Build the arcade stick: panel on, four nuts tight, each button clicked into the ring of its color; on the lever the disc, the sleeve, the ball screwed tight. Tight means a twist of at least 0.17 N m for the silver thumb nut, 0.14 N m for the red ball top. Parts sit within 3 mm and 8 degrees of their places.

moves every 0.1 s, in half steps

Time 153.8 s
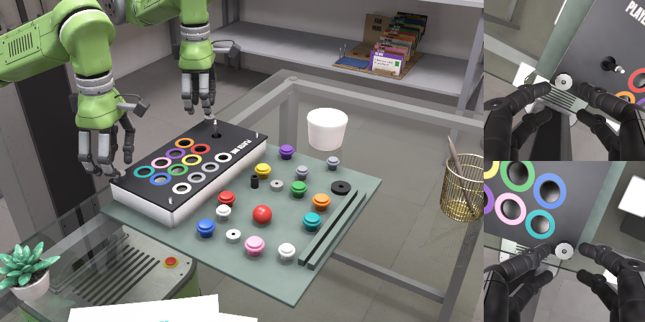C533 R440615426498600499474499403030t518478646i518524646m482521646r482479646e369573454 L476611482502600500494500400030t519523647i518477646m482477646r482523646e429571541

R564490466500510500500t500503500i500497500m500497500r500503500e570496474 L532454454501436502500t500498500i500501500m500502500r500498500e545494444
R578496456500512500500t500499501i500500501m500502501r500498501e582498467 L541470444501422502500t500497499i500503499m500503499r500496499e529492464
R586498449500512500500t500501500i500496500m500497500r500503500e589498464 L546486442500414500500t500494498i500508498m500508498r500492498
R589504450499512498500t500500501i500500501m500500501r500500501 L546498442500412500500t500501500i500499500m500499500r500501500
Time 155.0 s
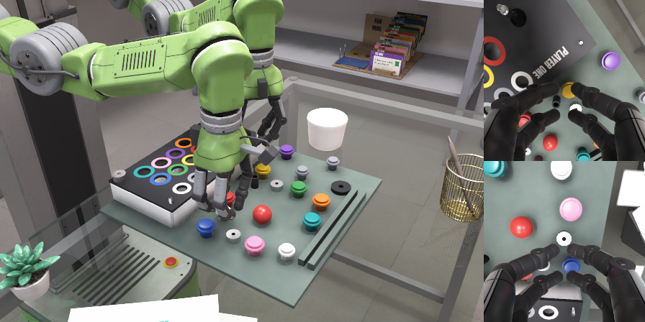C533 R492618398496600501450499414006t518488645i518510645m482509644r482491644e422565431 L507613444498600503595501532013t519515646i518486646m482487646r482513646e459572503

R519506490t500502500i500498500m500498500r500502500 L542522446496420497500t500495499i500506498m500506498r500494498
Rt500498501i500504502m500505502r500495502e511512494 L534520457498432496500t500499500i500501500m500500501r500499500
R501500502m500503501 L527518465496444497500t500497499i500505499m500505499r500495499
L517516477497462499500t500502501i500497502m500496502r500504502
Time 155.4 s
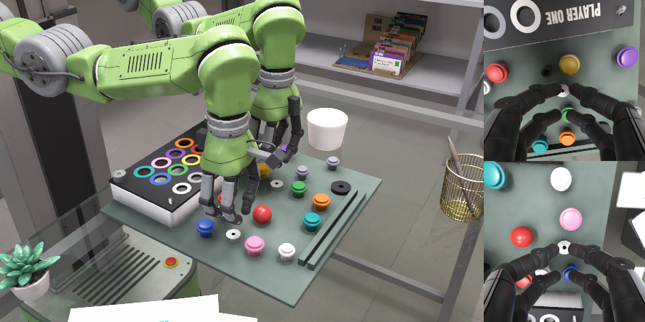C533 R494619397497600500449499414010t518487646i518513646m482513646r482487646e424565430 L514617435498600501569500573006t519512645i518490645m482490645r482509645e467573493

L509512486497478499500
R498498501 L504506495
L500500500499498498500
hold
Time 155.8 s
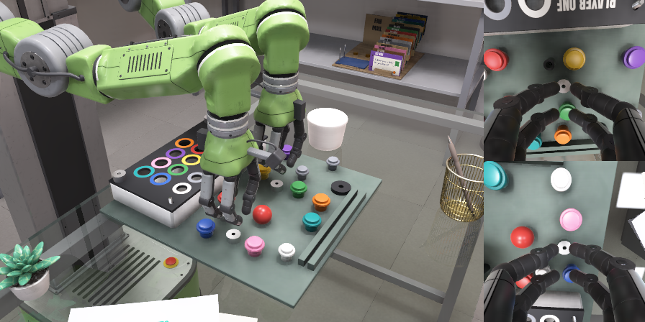C533 R494619397497600500449499414011t518487646i518514647m482513646r482486646e424565430 L515618434498600501564500577011t519513646i518487647m482487647r482513647e468573492

hold
R498510501e502494499 L498510501e497494504
R498524501e502492499 L498524501e499502503
R499544503e502516499 L497544499e500504500
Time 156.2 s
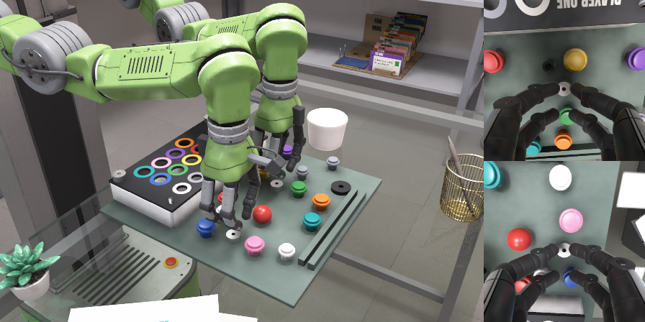C533 R494622397497600500449499414011t518487646i518514647m482513646r482486646e424564430 L515622434498600501564500577011t519513646i518487647m482487647r482513647e467573492

R499556503 L497556499
R501546502 L497546499
R501530502 L498530501
R501514502 L499514503
